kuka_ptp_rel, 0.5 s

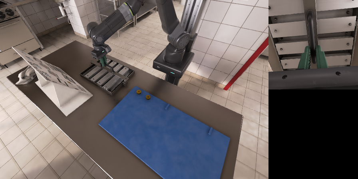R joints 30 42 74 0 64 -119, 505 -331 981, -1 1 -100, 100 -1 -1, 11. Torso joints 480. Base. Camera 923 223 1510, -51 -37 -78, -57 82 -2

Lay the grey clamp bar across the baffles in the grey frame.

PTP_REL {A1 0.95, A2 0.85, A3 -1.05, A4 -0.01, A5 0.19, A6 -0.94}
GRIP(0.4)
